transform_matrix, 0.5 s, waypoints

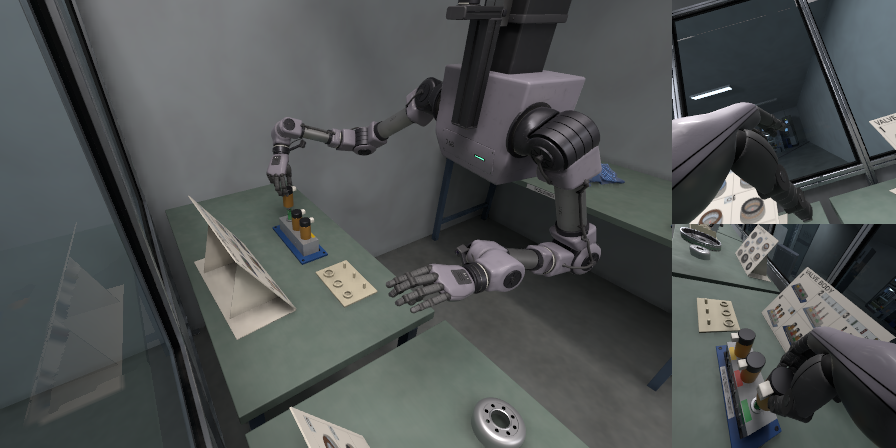R 484 -454 197, -13 10 -99, 59 81 0, 33, tips 15 20 124, 22 68 126, 5 68 125, -12 43 55, -28 40 51. L 411 263 280, 78 -24 -58, -62 -22 -75, 96, tips 15 12 123, 26 -105 124, 5 -106 125, -16 -106 122, -40 -102 103. Base. Camera 730 685 786, -31 -78 -54, -93 37 0
right matrix: -0.794 0.592 -0.134 0.484 0.584 0.806 0.099 -0.454 0.167 0.000 -0.986 0.197; gripper: 0.033; thumb: 0.015 0.020 0.124; index: 0.022 0.068 0.126; middle: 0.005 0.068 0.125; ring: -0.012 0.043 0.055; little: -0.028 0.040 0.051
left matrix: -0.049 -0.620 0.783 0.411 -0.946 -0.222 -0.236 0.263 0.320 -0.753 -0.575 0.280; gripper: 0.096; thumb: 0.015 0.012 0.123; index: 0.026 -0.105 0.124; middle: 0.005 -0.106 0.125; ring: -0.016 -0.106 0.122; little: -0.040 -0.102 0.103
base: 0.000 0.000 0.000

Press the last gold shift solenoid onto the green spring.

right matrix: -0.794 0.592 -0.140 0.484 0.583 0.806 0.101 -0.452 0.172 -0.002 -0.985 0.192; gripper: 0.018; thumb: 0.018 0.048 0.116; index: 0.021 0.054 0.121; middle: 0.005 0.055 0.120; little: -0.027 0.039 0.051
left matrix: -0.050 -0.620 0.783 0.411 -0.946 -0.222 -0.236 0.263 0.320 -0.753 -0.575 0.280
